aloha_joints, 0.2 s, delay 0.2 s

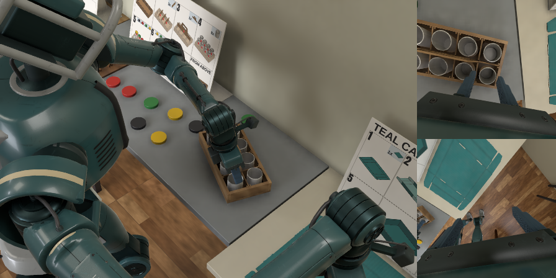R joints 94 55 -75 84 -89 108 -150, 500 -344 343, 0 0 -100, 0 -100 0, 110. L joints 46 36 -70 115 42 -94 83, 411 133 81, 24 5 -97, 24 -97 0, 47. Torso joints 441. Base. Camera 269 -727 1124, 6 68 -73, 100 -8 1
[0.810, 0.633, -1.217, 1.999, 0.728, -1.649, 1.441, 0.43, 1.649, 0.953, -1.317, 1.474, -1.555, 1.891, -2.612, 1.00, 0.441, 0.000, 0.000, 0.000]

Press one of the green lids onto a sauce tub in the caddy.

[0.751, 0.869, -1.148, 2.180, 0.808, -1.616, 1.405, 0.57, 1.649, 0.954, -1.317, 1.473, -1.555, 1.891, -2.612, 1.00, 0.441, 0.000, 0.000, 0.000]
